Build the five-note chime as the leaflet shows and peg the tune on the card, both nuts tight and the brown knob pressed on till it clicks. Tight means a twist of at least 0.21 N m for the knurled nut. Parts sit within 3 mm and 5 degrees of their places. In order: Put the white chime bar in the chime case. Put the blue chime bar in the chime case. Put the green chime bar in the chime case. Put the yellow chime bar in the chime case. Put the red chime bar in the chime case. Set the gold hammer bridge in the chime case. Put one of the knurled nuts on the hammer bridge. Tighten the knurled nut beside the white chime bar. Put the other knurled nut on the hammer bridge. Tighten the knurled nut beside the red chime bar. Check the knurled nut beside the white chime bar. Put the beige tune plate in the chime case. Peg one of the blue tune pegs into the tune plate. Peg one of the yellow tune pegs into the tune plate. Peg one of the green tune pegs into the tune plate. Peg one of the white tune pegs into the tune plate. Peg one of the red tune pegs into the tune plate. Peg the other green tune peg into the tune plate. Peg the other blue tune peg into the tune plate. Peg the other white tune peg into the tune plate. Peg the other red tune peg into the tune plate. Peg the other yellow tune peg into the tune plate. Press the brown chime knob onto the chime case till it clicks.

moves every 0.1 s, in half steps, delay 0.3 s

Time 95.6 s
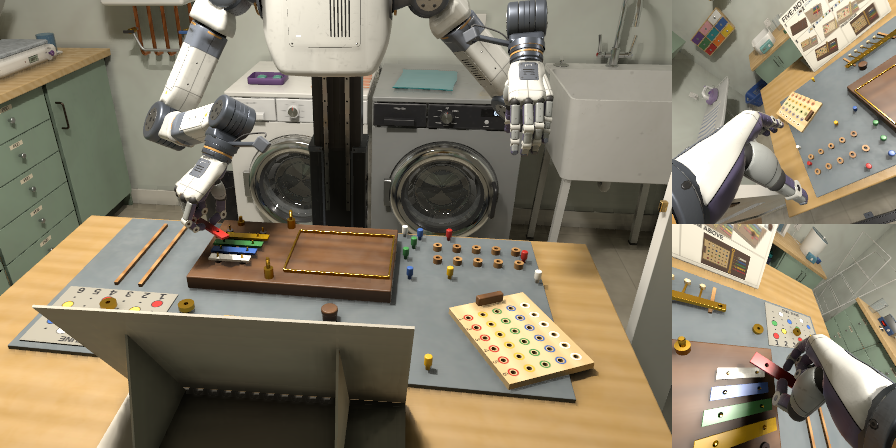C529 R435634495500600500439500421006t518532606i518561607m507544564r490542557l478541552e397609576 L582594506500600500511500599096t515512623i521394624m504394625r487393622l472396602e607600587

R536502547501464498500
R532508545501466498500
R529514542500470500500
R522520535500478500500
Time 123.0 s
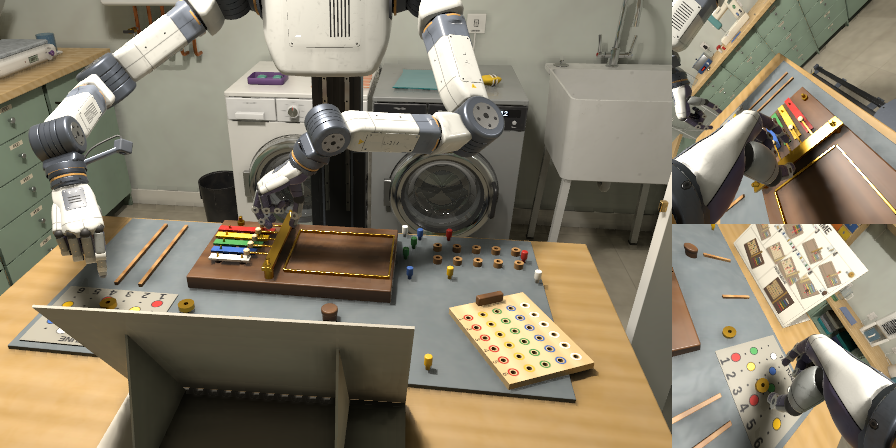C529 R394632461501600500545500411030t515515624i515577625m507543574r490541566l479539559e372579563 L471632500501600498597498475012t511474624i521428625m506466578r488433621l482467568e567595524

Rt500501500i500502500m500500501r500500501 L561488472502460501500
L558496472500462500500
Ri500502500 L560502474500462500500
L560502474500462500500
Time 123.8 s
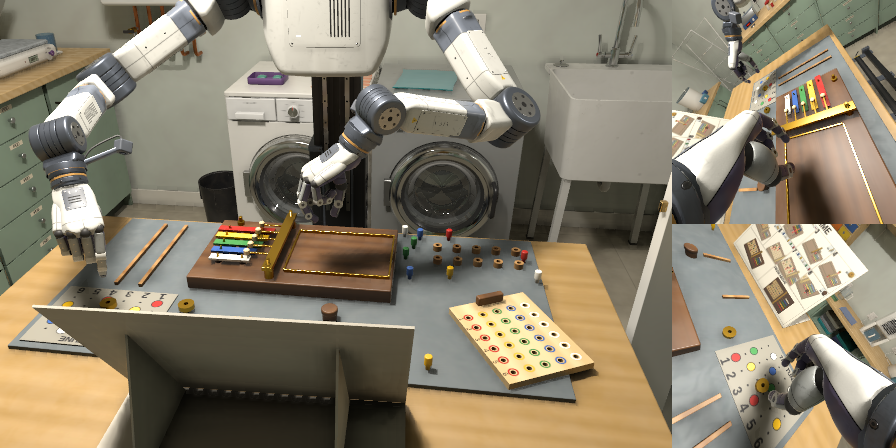C529 R394632461501600500545500411027t515518624i515576626m506543575r490540566l479539559e372579563 L491624491500600500599500517012t511474624i521428625m506466578r488433621l482467568e587593532

R500504497500498500500 L560500474500462497500
R500510497500496500500 L560502474498460499500
R501516498500494500500 L559502475500460500500
R498522499500494500500 L560502476500460500500
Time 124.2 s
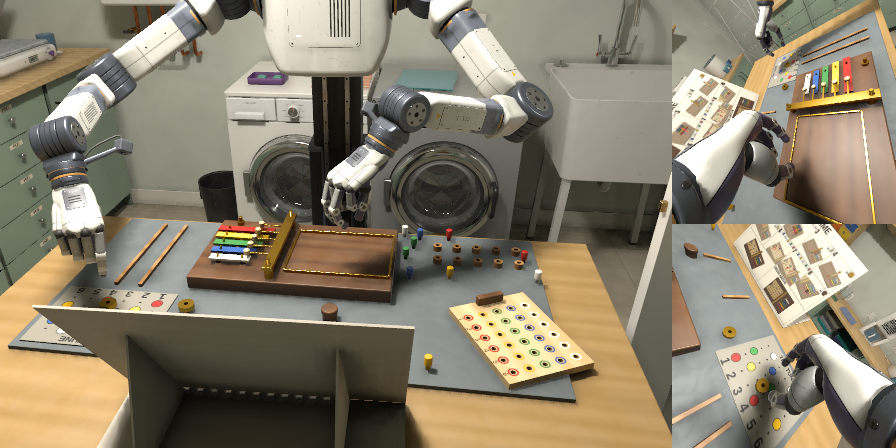C529 R394632461501600500545500411027t515518624i515576626m506543575r490540566l479539559e372579563 L505624485499600500589501546012t511474624i521428625m506466578r488433621l482467568e595592538

R498524499500492500500 L559502475500462500500
R497528498500492500500 L560502474500462500500
R498528499500492500500 L557500474500462500500
R498528499500492500500 L557500474501460498500
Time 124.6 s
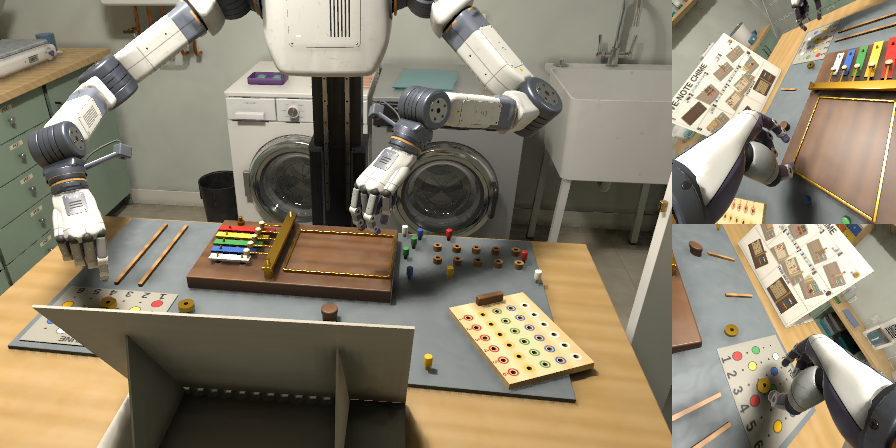C529 R394635461501600500548500412027t515518624i515576626m506543575r490540566l479539559e373580562 L517624480500600500573500569012t511474624i521428625m506466578r488433621l482467568e601591543

R498526499500492500500 L556500476501460498500
R498526499500494500500 L559502475498460499500e514494512
R498526499500496500500 L558502472498462499500
R498528499 L561502472500462500500
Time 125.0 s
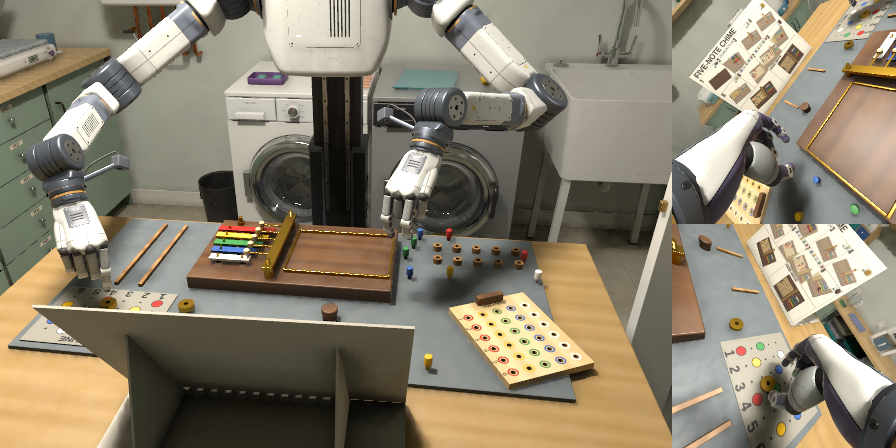C529 R394640461501600500553500415027t515518624i515576626m506543575r490540566l479539559e375582560 L528624475500600500552500586012t511474624i521428625m506466578r488433621l482467568e605591547

R501526498500498500500 L558502472500462500500
R503526500 L560502474500460500500
R500524500 L559502475501460498500
R497522500 L560500474501460498500
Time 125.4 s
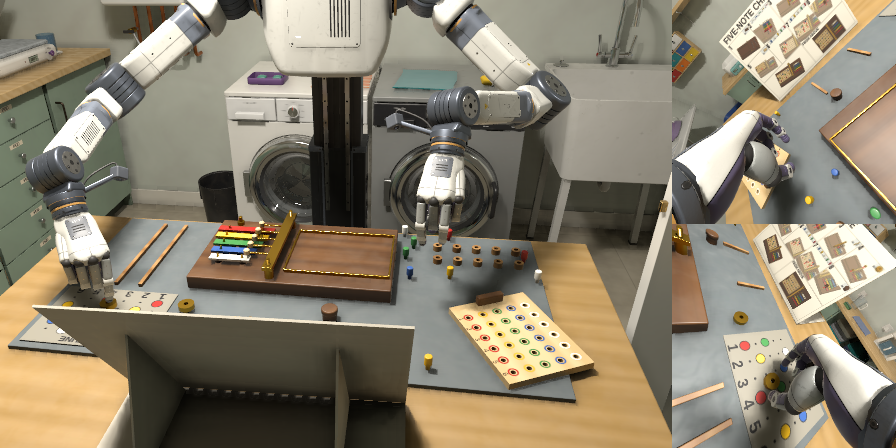C529 R393645460501600500555500417027t515518624i515576626m506543575r490540566l479539559e377584559 L540625470500600500527500596012t511474624i521428625m506466578r488433621l482467568e607590549

R500516500 L558500472500462500500
R500512500 L556500473500462500500
R503510500 L549500478500466500500
R500508500 L540500484498472499500
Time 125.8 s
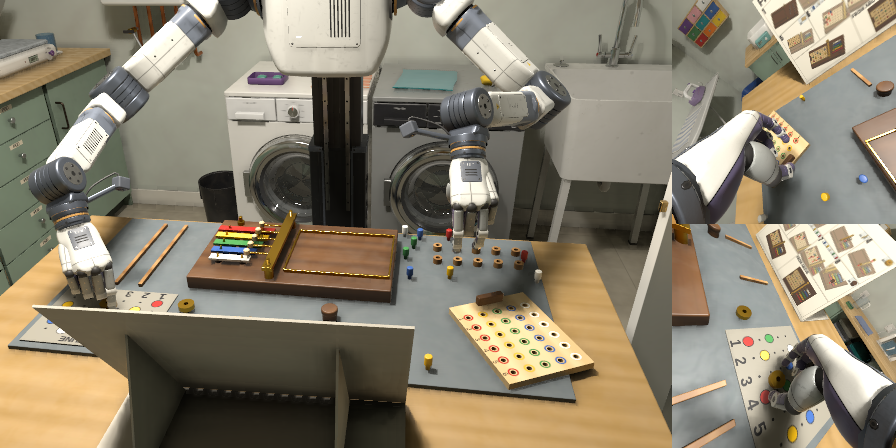C529 R393650460501600500556500417027t515518624i515576626m506543575r490540566l479539559e379586558 L552625465500600500499500600012t511474624i521428625m506466578r488433621l482467568e607590550

L530502489498480499500
R498500499 L517502493501486498500
L508500496
hold
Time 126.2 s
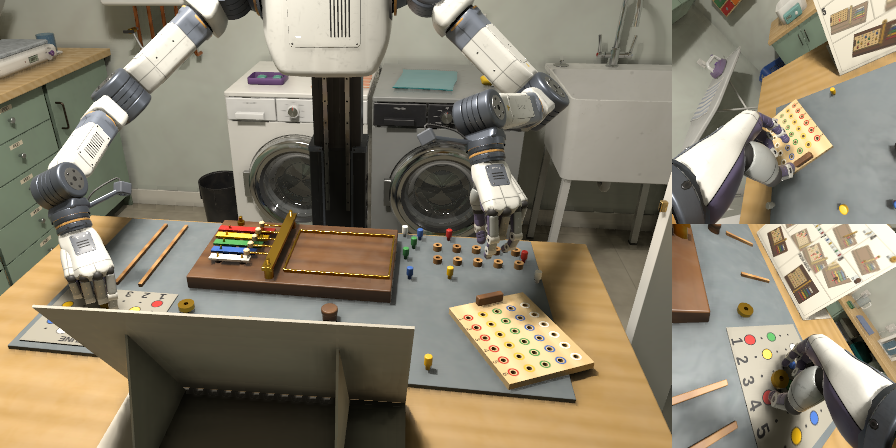C529 R394652460501600501556500417027t515518624i515576626m506543575r490540566l479539559e380586558 L562625460499600500476500597012t511474624i521428625m506466578r488433621l482467568e606591550

hold
hold
Rt500510500i500490500
Rt500504500i500496500r500500499
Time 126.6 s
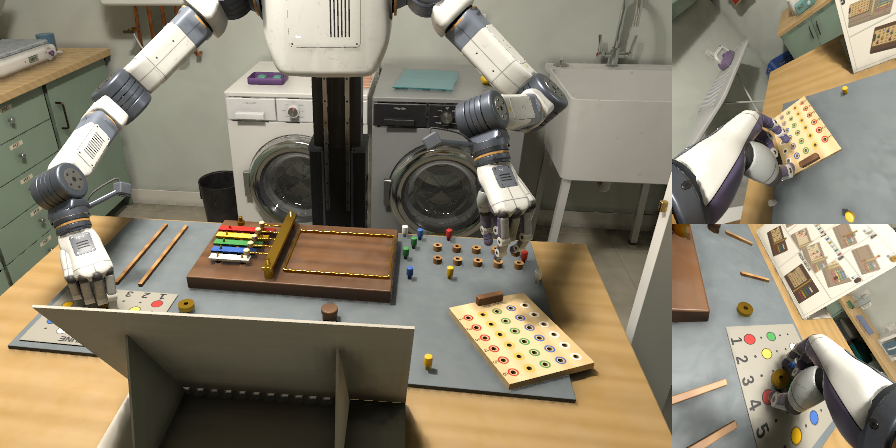C529 R393653460501600501556500417027t515518624i515576626m506543575r490540566l479539559e380586557 L565625459500600501470499595012t511474624i521428625m506466578r488433621l482467568e606591549

Ri500497500
Rt500504500i500494500
Rt500504500i500494500
Rt500505500i500494500
Rt500502499i500496499
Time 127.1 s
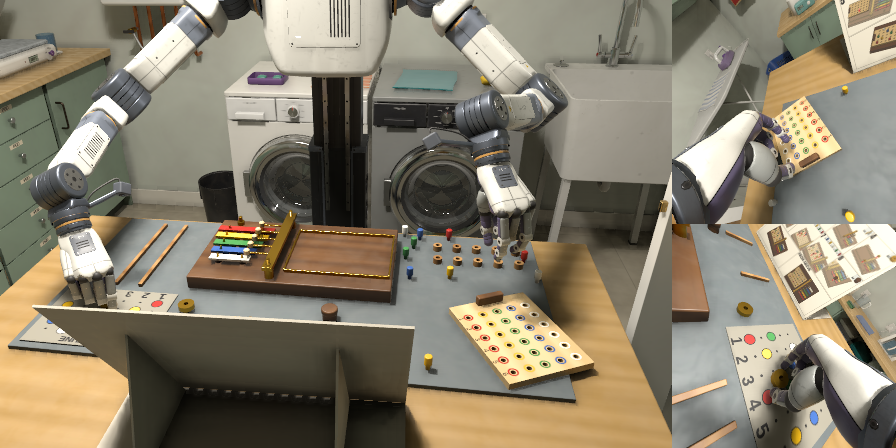C529 R393652460501600500556500417020t515522624i515571626m506543575r490540566l479539559e380586557 L565625459500600501470500595012t511474624i521428625m506466578r488433621l482467568e606591549

Rt500509498i501490497m500500498r500500499l500501499
Rt501515496i502484495m500500497r500500497l501500497
Rt501517495i502484495m500500497l501500497
Rt502518495i503484495m500500497r500500497l501500497
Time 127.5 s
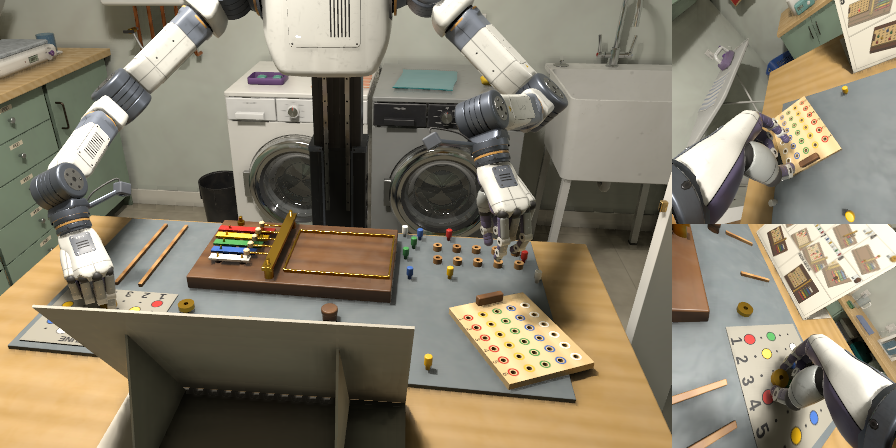C529 R393652460501600500556500417014t515526625i515566626m506543575r490540566l479539559e380586557 L565625459500600501470500595012t511474624i521428625m506466578r488433621l482467568e606591549

Rt501517495m500500497r500500497l500500498
Rm500500497l500500498
Ri502483495m500500497r500500497l500500498
hold
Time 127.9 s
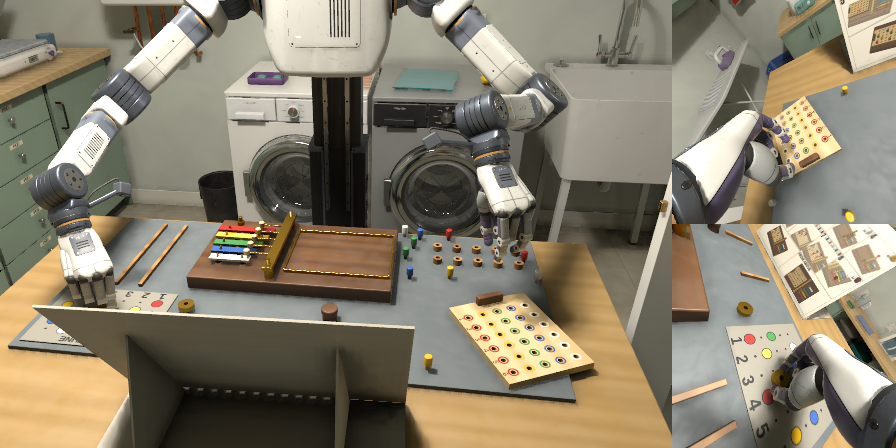C529 R393653460501600501556500417012t515527624i515564625m507543571r490540563l479539556e380586557 L565625459500600501470500595012t511474624i521428625m506466578r488433621l482467568e606591549

Rm500500497r500501497l500501498
hold
Rt501515496i502484495m500500497
Rr499501499l500501499
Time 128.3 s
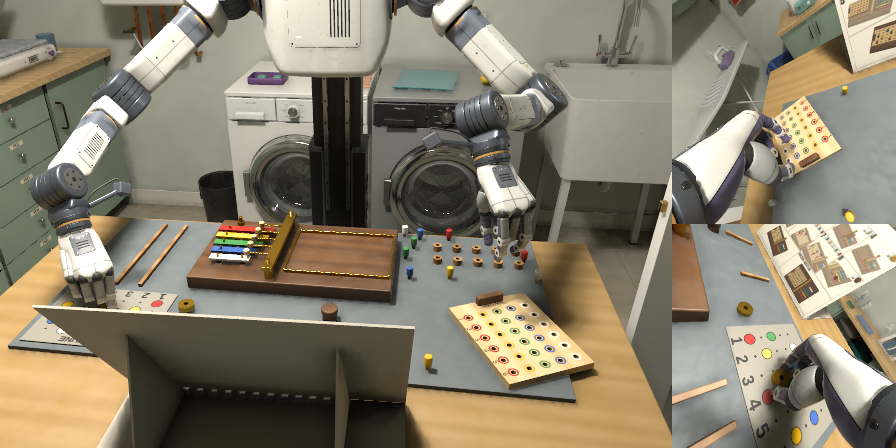C529 R393653460501600501556500417012t515527624i515565625m507544567r490540559l479539553e380586557 L565625459500600501470500595012t511474624i521428625m506466578r488433621l482467568e606591549

Rt501514496i502485495m500501498
R500496500i502486496r500501499l500501499
R500494500t501513497m500501499r500501499l500501499
R499488502t501514497
R499484502r500501499
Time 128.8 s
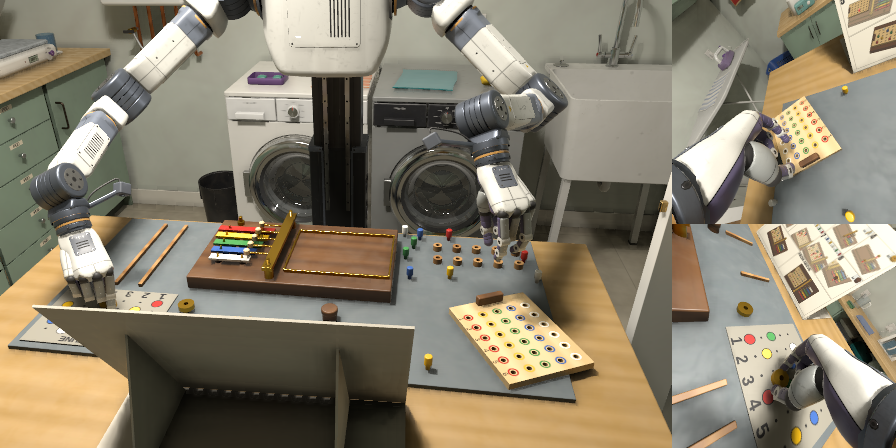C529 R393653460501600500556500417012t515527624i515565625m507544564r490542557l479541552e380586557 L565625459500600501470500595012t511474624i521428625m506466578r488433621l482467568e606591549

R500476500
R503472500t501512497i502488496
R507470500t501511497i502489497
R516472501500498500500t501510497i502490497
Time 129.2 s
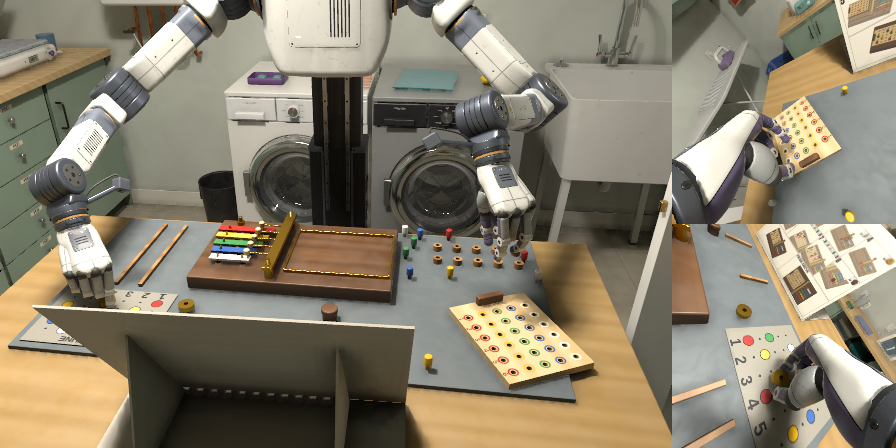C529 R393650460501600500556500417013t515527624i515565625m507545563r490543556l478542551e379586558 L565625459500600501470500595012t511474624i521428625m506466578r488433621l482467568e606591549

R526466501500496500500i502489497
R538456502500494500500t501512497i502488497e487484501
R554450506500492500500t501516496i502484495
R568452511500492500500t501517496
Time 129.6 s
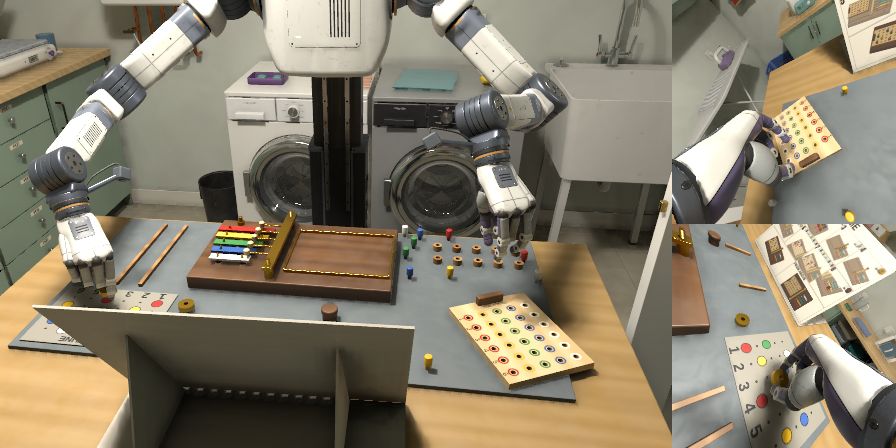C529 R395645460501600500556500417013t515527624i515565625m507545563r490543556l478542551e378584559 L565625459500600501470500595012t511474624i521428625m506466578r488433621l482467568e606591549

R583464517500490500500t501517495i502483494
R588478520500490500500t501516496i503484495
R594486522501488498500
R592490522501488498500t501515496i502485496
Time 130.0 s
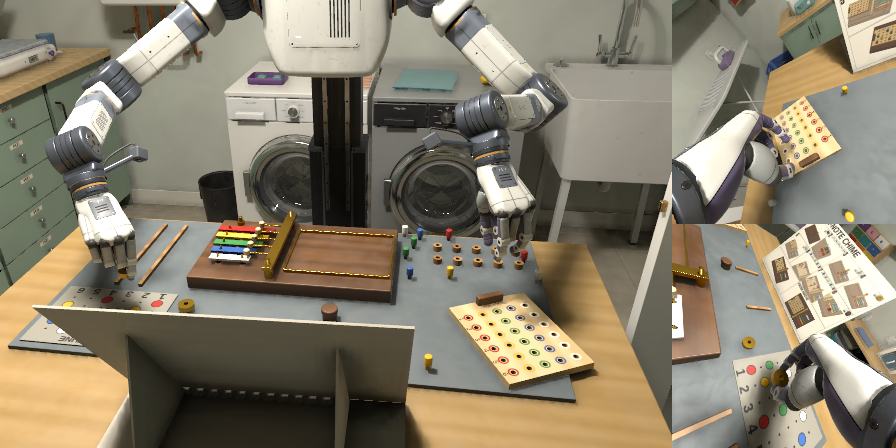C529 R405636461500600500560500420013t515527624i515564625m507545563r490543556l478542551e376582559 L565625459500600501470499595012t511474624i521428625m506466578r488433621l482467568e606591549

R593490521500488500500t501514497i502486496
R591490520500490500500
R591488517500490500500t501512497i502488496
R589490519501490498500t501510497i501489497
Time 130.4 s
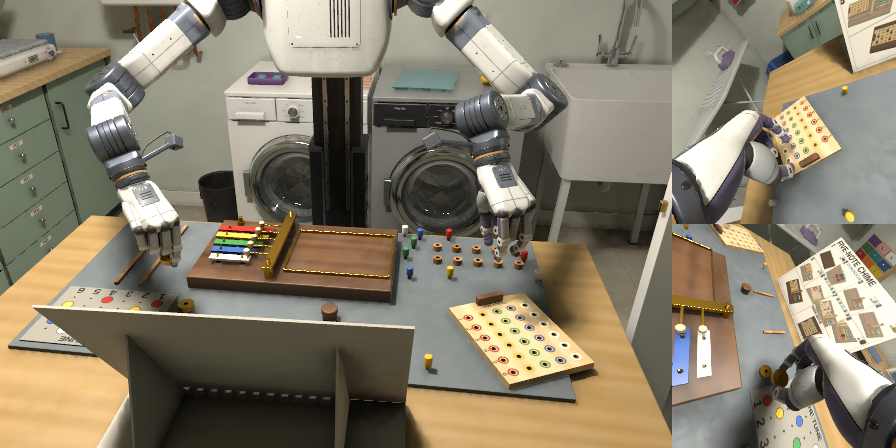C529 R425632466500600500567500426013t515527624i515564625m507545563r490543556l478542551e377583558 L565625459500600501470500595012t511474624i521428625m506466578r488433621l482467568e606591549

R592492518501488498500t501509498i501491498
R591492517500488500500
R585496515500490500500t501512497i502488497
R575506515500492500500t500511498i501489497e528510481
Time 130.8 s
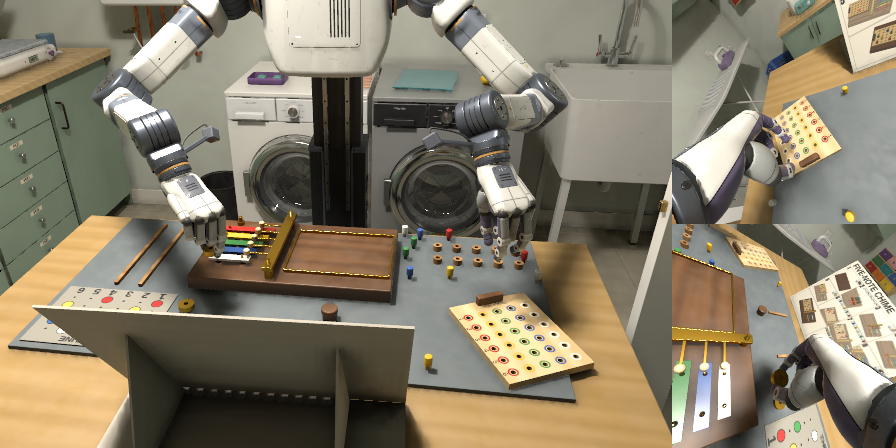C529 R444630470500600501572500431013t515527624i515564625m507545563r490543556l478542551e382586555 L565625459500600501470500595012t511474624i521428625m506466578r488433621l482467568e606591549

R557514513500494500500t500509498i501490497
R542516510498494499500t500508498i501491497 L500500500
R530516506t500507498i501492498
R519514504500496500500m500500501r500500501l500500501
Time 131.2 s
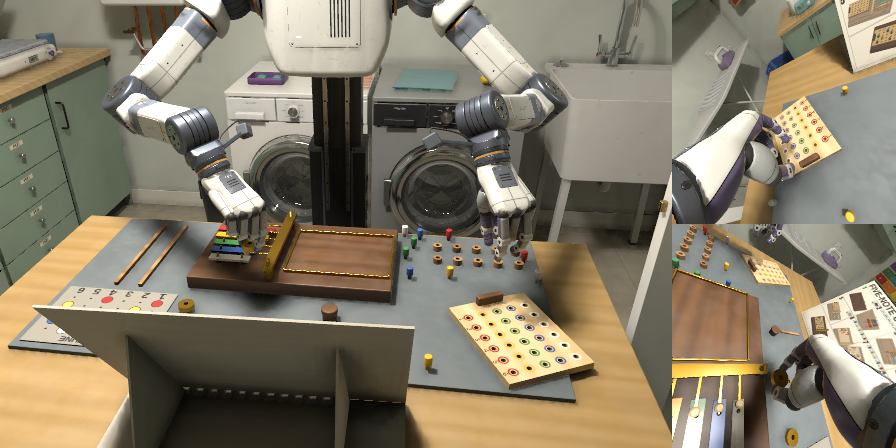C529 R458630473500600501576500435013t516527624i515565626m507545563r490543556l478542551e388589550 L565625459500600501470500595012t511474624i521428625m506466578r488433621l482467568e606591549

R510508502t501511497i502490497
R504504501t501514497i502487496
Ri502486496m500500499r499500499
Rt501517496i502484495l501500499
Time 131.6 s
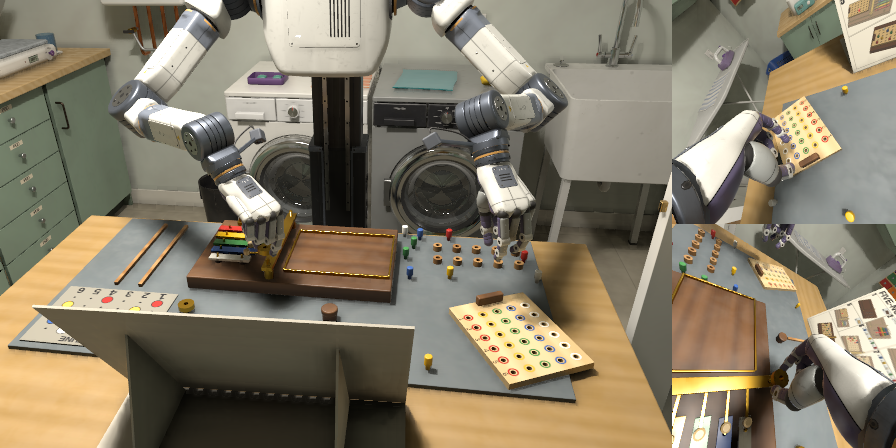C529 R465633474500600500579500438013t515526624i515565626m507545563r490543556l478542551e392591549 L565625459500600501470500595012t511474624i521428625m506466578r488433621l482467568e606591549

Rt501516495
Rt501514496i502486496
Rt501513497i502487497
R500502500t501512497i502488497r500501500
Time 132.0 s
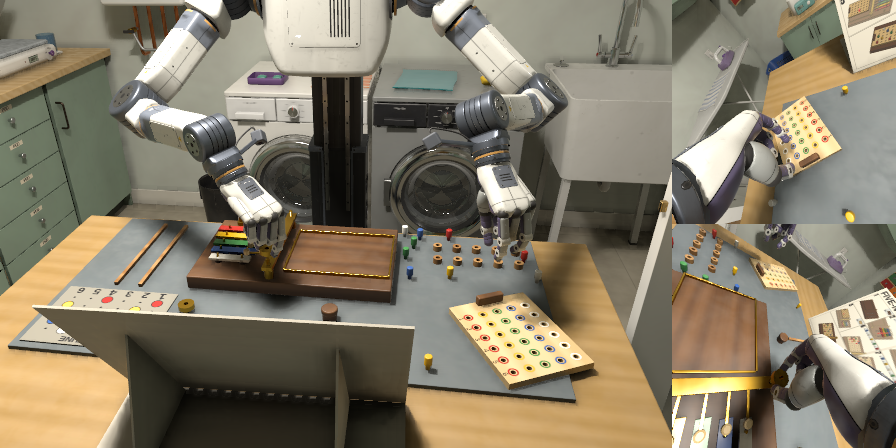C529 R466634474500600500579500438012t515527624i515564625m507545563r490543556l478542551e392591549 L565625459500600501470500595012t511474624i521428625m506466578r488433621l482467568e606591549

Rt501511497
R498504499t500509498i501489497
R498506499t500508498i501491497
R500506500
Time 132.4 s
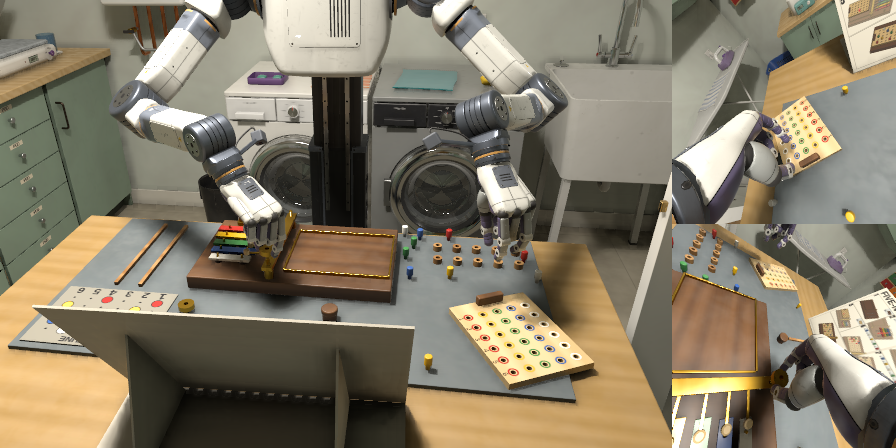C529 R466634474500600500579500438013t515527624i515565626m507545562r490543556l478542551e392591549 L565625459500600501470500595012t511474624i521428625m506466578r488433621l482467568e606591549

R500506500i501492498
R500506500t501511497i502489497m500500501l500500501
Rt501516496i503485496
R502504501i503484495
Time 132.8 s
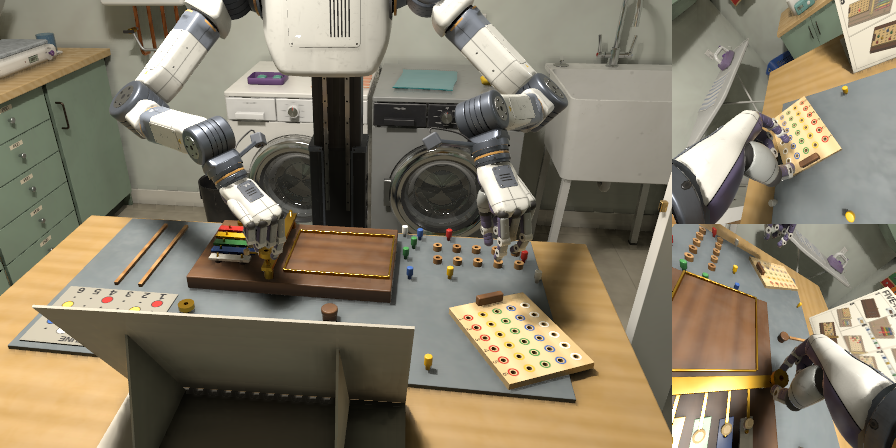C529 R466635474500600500579500438013t515526624i515565625m507545562r490543556l478542551e392591549 L565625459500600501470500595012t511474624i521428625m506466578r488433621l482467568e606591549

R500504500
R500504500m500500499
R500504500t501515496l500500499
Rt501514496i501485495
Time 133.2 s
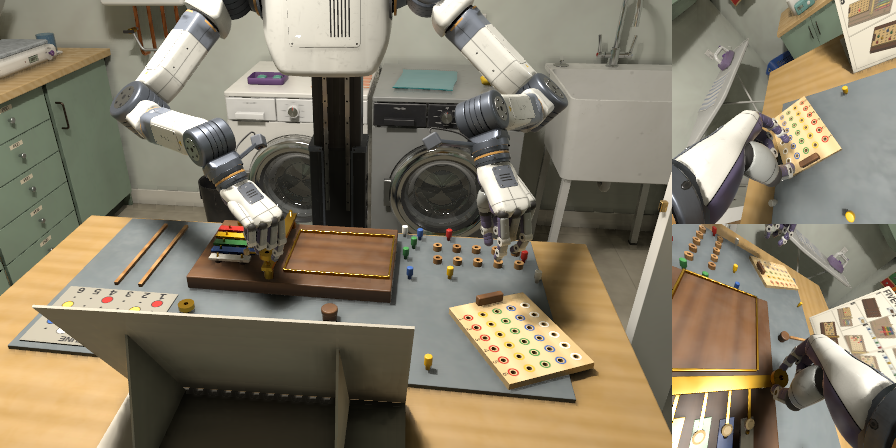C529 R466636474500600500579500438012t515527624i516565625m507545563r490543556l478542551e392591549 L565625459500600501470500595012t511474624i521428625m506466578r488433621l482467568e606591549

R500504500i501486496
hold
R499504502t501514497
Rt501513497
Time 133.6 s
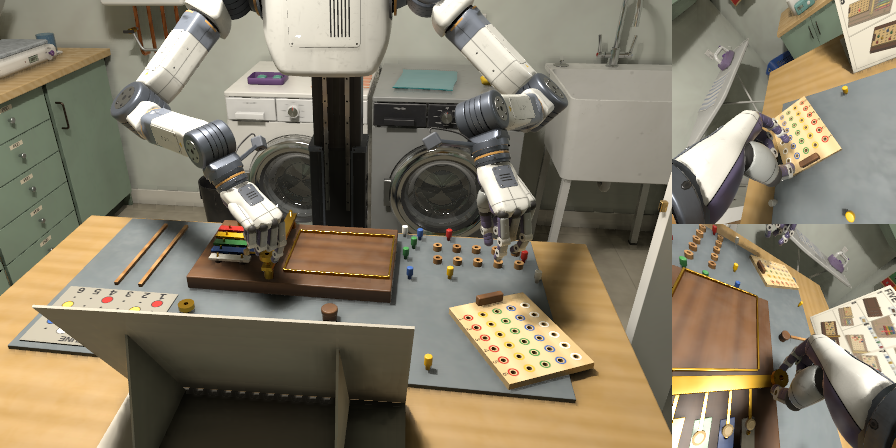C529 R466637474500600500579500438012t515527624i515564625m507545562r490543556l478542551e393592550 L565625459500600501470500595012t511474624i521428625m506466578r488433621l482467568e606591549

R500502500
R500502500t501511497i502488496
R500504500t501510498i502489497
hold
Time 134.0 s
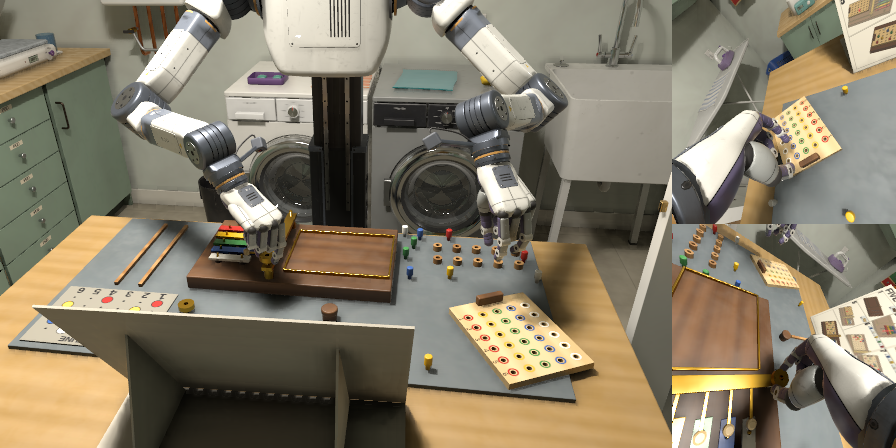C529 R466637474500600500579500438012t515527624i515565625m507545562r490543556l478542550e393592550 L565625459500600501470500595012t511474624i521428625m506466578r488433621l482467568e606591549

Rt500511497i502488497
Rt500512497i502487497
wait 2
Rt500509498i501490497
R500502500500506500500t500508498i501491497
R500502500500516500500t500507499i501492498m500500501l501500501
R500502500500528500500t500508498i501491498r500499501
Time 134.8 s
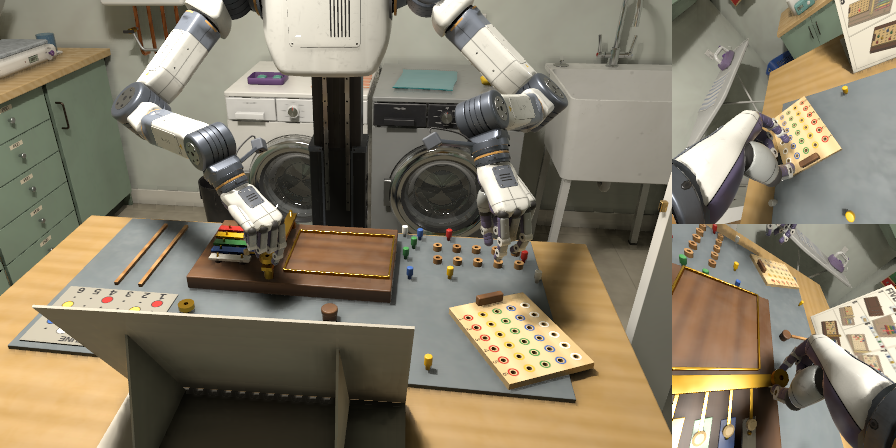C529 R466638474500600500579500438013t515527624i515565626m507545562r490543556l478542550e393592550 L565625459500600501470500595012t511474624i521428625m506466578r488433621l482467568e606591549

R500502500500542500500t501512497i502488497
R500502500502560501500t502512497r500500499
R500502500502578501500
R500502500502592501500t502510498
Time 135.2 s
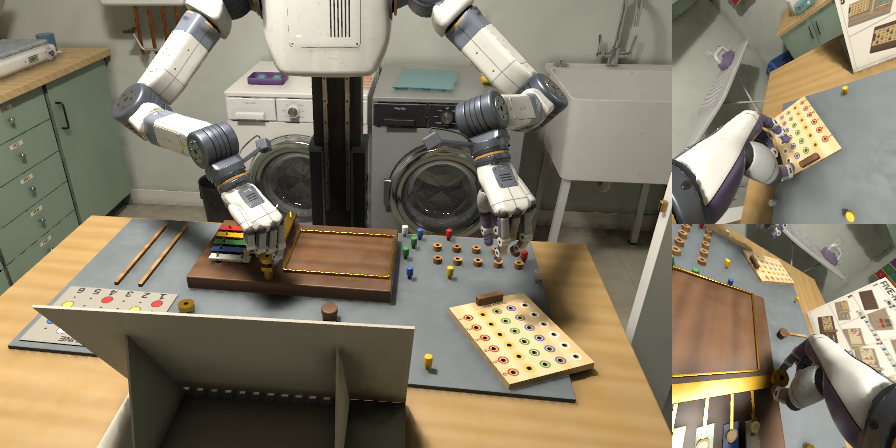C529 R466638474501600500572500431013t514527624i515565626m507545563r490543556l478542551e393593551 L565625459500600501470500595012t511474624i521428625m506466578r488433621l482467568e606591549

R500502500499600502500
R500504500499602502500m500501499
R500502500499602502500i501489497
R500502500502598501500t503510498
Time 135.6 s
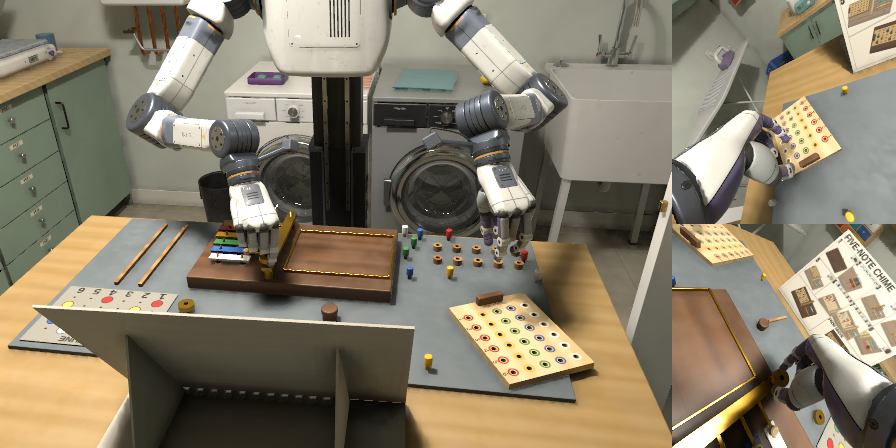C529 R466638474501600501539501408013t514527624i515565626m507545563r490543556l478542551e399600555 L565625459500600501470500595012t511474624i521428625m506466578r488433621l482467568e606591549

R500502500502594501500
R502502501500584503500
R502504501500572503500t502510498i501490498
R502502501502552501500
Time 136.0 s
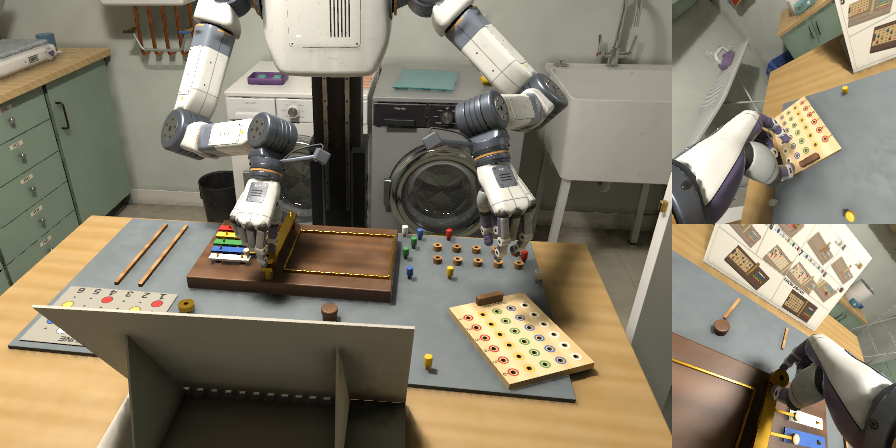C529 R466638474501600500463501407013t514527624i515565625m507545562r490543556l478542551e417609555 L565625459500600500470500595012t511474624i521428625m506466578r488433621l482467568e606591549

R502502501502534501500t502509498
R502502501502518501500t502507498i502491497
Rt501505499i501493498m500499501r500500501
Rt501504499i501494498m500499503r500499502l501499501
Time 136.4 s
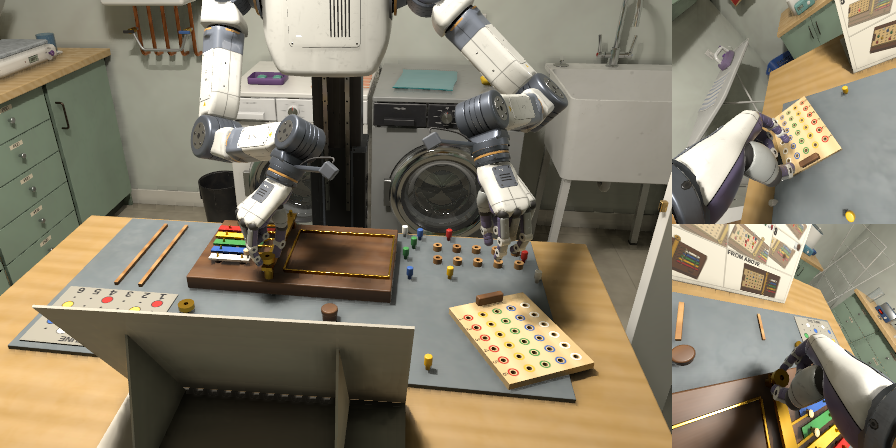C529 R466638474501600500424501436013t515527624i515565626m507545562r490543556l478542551e432610553 L565625459500600500470500595012t511474624i521428625m506466578r488433621l482467568e606591549

Rt501507499i501491498l501499502
Rt502512497i502486496
Rt501506499i501494499
Rt500496500i500503500m500500501r500500501
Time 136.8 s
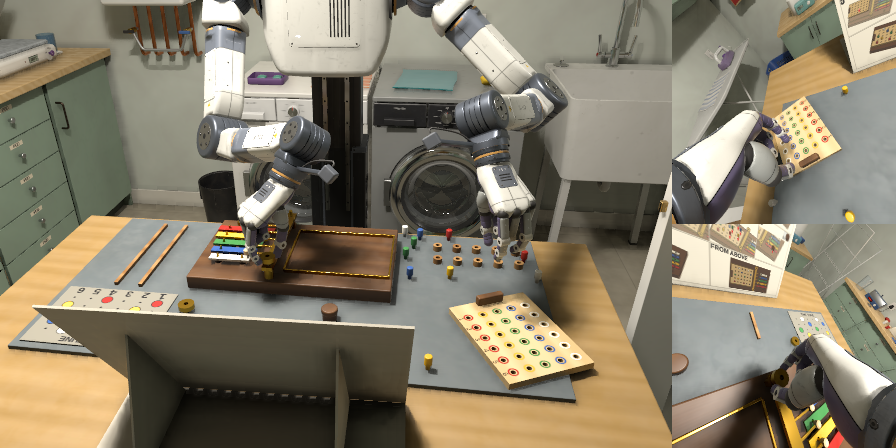C529 R465638474500600500419500442013t515527624i515566626m507545563r490543556l478542551e435609552 L565625459500600501470500595012t511474624i521428625m506466578r488433621l482467568e606591549

R500502500t499495500i501505500m500500502r500500502l500500501
Rt494496500i506503500m500500502
Rt488501500i512499500m500500502r500500502l500500502
Rt484506500i515494500m500500502
Rt488508500i511492500m500500502r500499502
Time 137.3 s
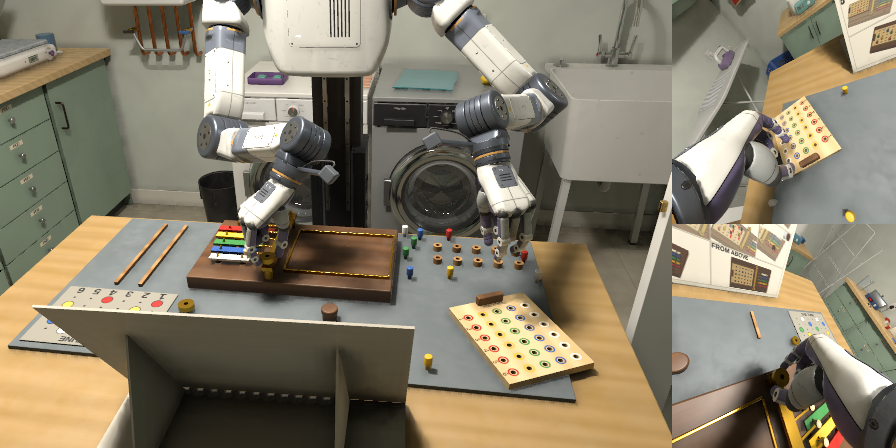C529 R466638474500600500419501442016t515525624i515569626m507544566r490542559l479541553e435609552 L565625459500600501470500595012t511474624i521428625m506466578r488433621l482467568e606591549

Rt496509500i504492499l500500501
Rt504510500i497490499m500500501
Rt508511499i494489497m500500501r500500501
Rt509506500i495493498l501500501
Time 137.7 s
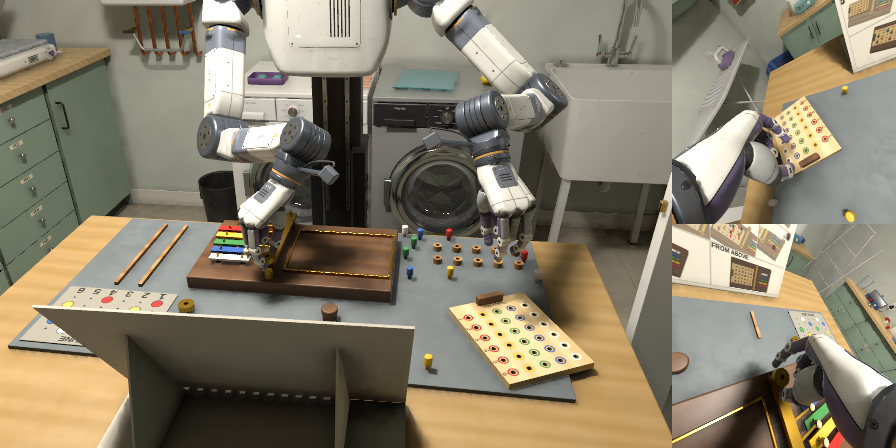C529 R466638474500600500419501442012t499528625i531565626m507544568r490542561l478541555e435609552 L565625459500600501470500595012t511474624i521428625m506466578r488433621l482467568e606591549

Ri495494498
Rt509504499i495495498m500500501
Rt510505499i494495498
Rt510505498i493495497
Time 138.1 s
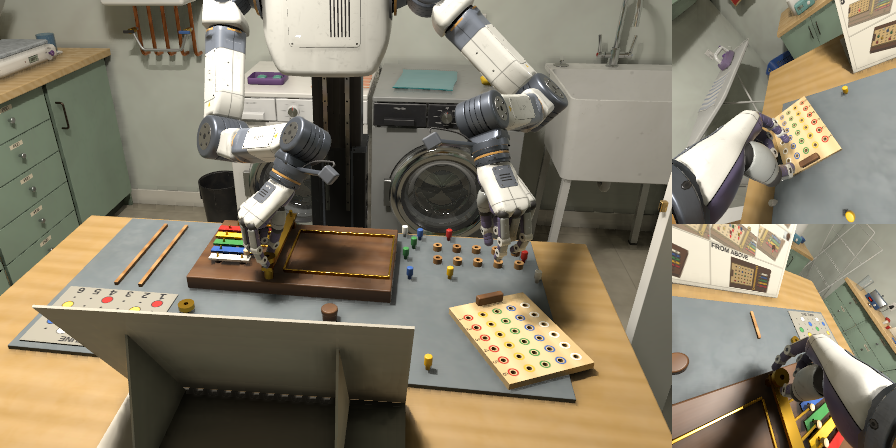C529 R466638474500600500419501442003t501534625i529559625m507544570r490541563l479541556e435609552 L565625459500600501470500595012t511474624i521428625m506466578r488433621l482467568e606591549

Rt511506498i493494497
Rt511507498i493493497
Rt510508498i494492498r500500501
Rt509509498
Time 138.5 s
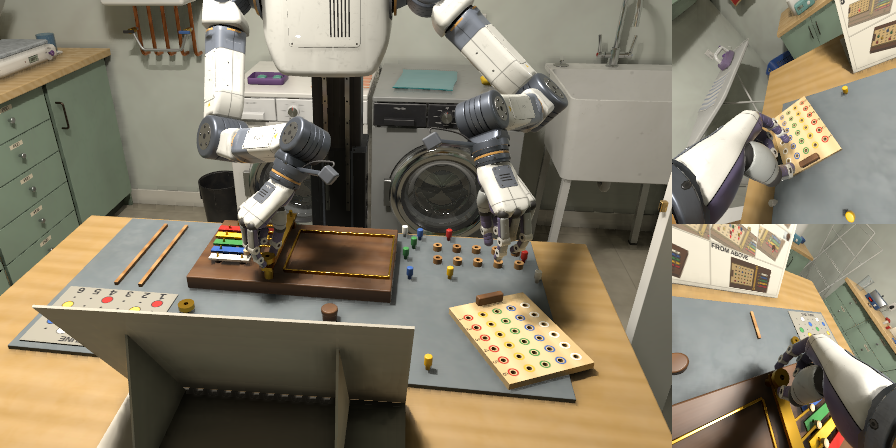C529 R466638474500600500419501442009t506530625i524563626m507544571r490541563l479541557e435609552 L565625459500600501470500595012t511474624i521428625m506466578r488433621l482467568e606591549

Rt504499500i497501500
Rt502496500i499504500
Rt501495499i500505499
Rt497497500i504503500
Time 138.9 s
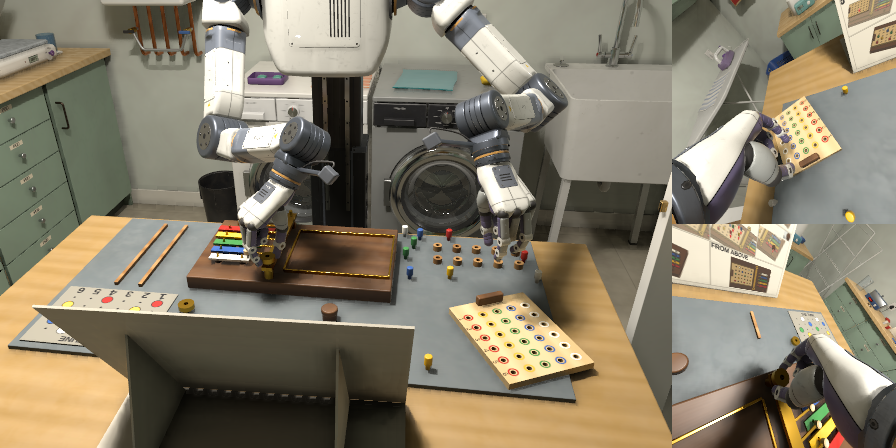C529 R465638474500600500419501442012t513528625i516566626m507544571r490541563l479541557e435609552 L565625459500600501470500595012t511474624i521428625m506466578r488433621l482467568e606591549

Rt490500500i509500500
Rt485505500i514495500
Rt485508500i513492500
Rt492509500i507492500
